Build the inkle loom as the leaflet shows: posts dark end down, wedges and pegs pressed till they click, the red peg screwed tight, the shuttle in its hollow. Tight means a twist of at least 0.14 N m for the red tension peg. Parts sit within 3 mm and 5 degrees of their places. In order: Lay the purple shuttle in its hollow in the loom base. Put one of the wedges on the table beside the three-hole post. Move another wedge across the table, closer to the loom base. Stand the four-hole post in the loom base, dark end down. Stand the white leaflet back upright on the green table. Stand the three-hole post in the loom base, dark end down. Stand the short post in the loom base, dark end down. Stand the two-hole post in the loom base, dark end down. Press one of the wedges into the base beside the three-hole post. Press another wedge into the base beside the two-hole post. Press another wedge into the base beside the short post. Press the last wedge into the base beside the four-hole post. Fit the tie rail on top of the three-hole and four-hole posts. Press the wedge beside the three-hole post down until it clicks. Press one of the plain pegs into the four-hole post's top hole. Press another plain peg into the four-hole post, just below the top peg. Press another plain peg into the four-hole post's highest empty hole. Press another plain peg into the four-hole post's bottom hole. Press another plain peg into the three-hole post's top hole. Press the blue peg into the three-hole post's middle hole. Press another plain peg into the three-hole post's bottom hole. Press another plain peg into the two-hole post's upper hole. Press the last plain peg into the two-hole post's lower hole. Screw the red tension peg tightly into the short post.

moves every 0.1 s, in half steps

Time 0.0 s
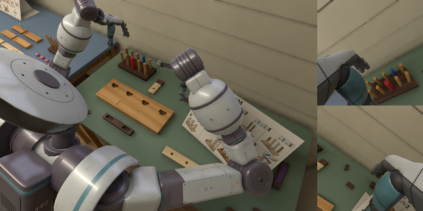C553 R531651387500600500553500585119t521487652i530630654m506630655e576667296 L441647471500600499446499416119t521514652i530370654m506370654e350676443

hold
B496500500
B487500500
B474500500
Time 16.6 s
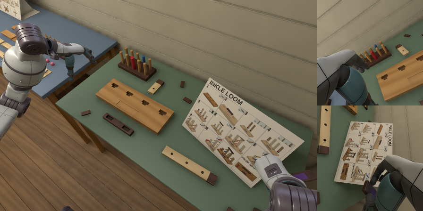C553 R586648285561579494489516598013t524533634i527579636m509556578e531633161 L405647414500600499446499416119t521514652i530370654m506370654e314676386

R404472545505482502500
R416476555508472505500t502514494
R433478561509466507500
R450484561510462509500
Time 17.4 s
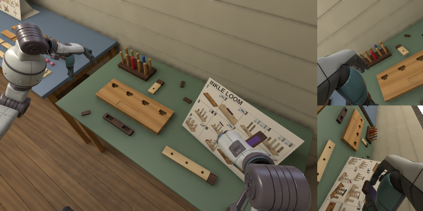C553 R562641308549582528448502586013t525533634i527579636m509556578e536636170 L405647414500600500446499416119t521514652i530370654m506370654e314675386

R481490556512462508500
R482490554510464509500
R485492546509470507500
R490494536507478506500
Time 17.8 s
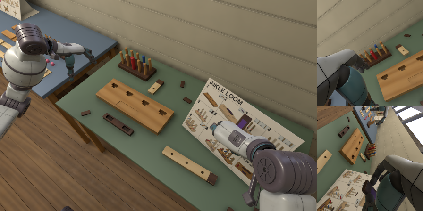C553 R558639318537583542431494572013t525533634i527579636m509556578e539639180 L405647414500600500446499416119t521514652i530370654m506370654e314676386

R493496526506484504500
R494496517503490503500
hold
R498500501500498500500
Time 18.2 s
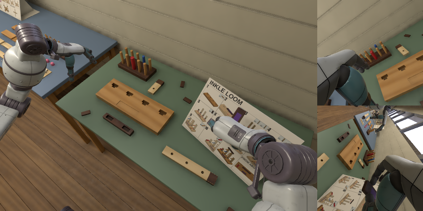C553 R556638323530582549424490565013t525533634i527579636m509556578e541641184 L405647414500600499446499416119t521514652i530370654m506370654e314676386

hold
R500500500
B499500499
B495502492
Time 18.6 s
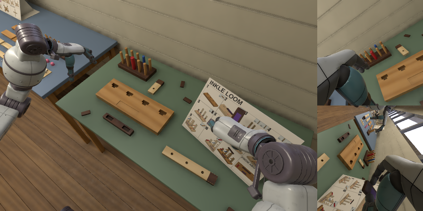C553 R556639323530582549424490564013t525533634i527579636m509556578e541641184 L406647413500600499446499416119t521514652i530370654m506370654e314676386

B488505481
B485506476
B489504484
hold
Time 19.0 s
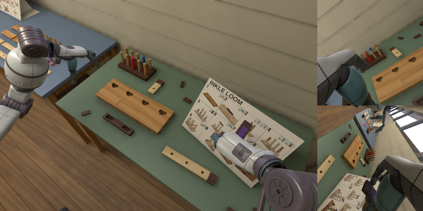C553 R556637309533582548428490568013t525533634i527579636m509556578e534641172 L410646407500600500442500419119t521514652i530370654m506370654e319676385

hold
hold
hold
hold
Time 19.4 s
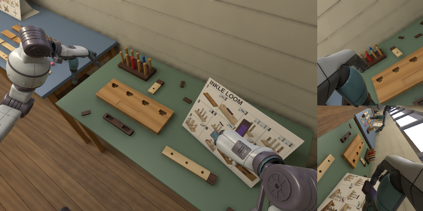C553 R557639312533582547427490568013t525533634i527579636m509556578e535641173 L411647409499600499442499418119t521514652i530370654m506370654e318676385

hold
hold
hold
hold
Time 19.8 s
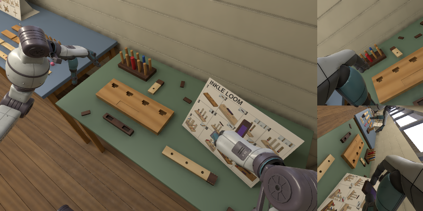C553 R556639311533582547427490568013t525533634i527579636m509556578e534641173 L411647409500600499442499418119t521514652i530370654m506370654e318676385

hold
R486508507502494499500
R469518520501486497500
R451534535503478497500
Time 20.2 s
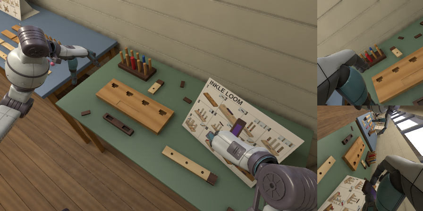C553 R552641314531581550423490563013t525533634i527579636m509556578e535642174 L411647408500600500442499418119t521514652i530370654m506370654e318676385

R438540545503472497500
R428546548503468497500
R422548553505464496500e511528547
R420552555505462496500e511530551
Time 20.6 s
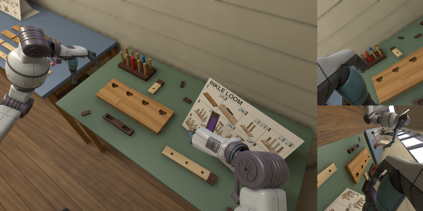C553 R539649323522579557412491547013t525533634i527579636m509556578e537647181 L411647409499600500442499418119t521514652i530370654m506370654e318676385

R420552555505462496500e511530558
R423550557505462496500t502514494e510534567
R421550557503462497500e509536576
R422550559502462495500e507538581
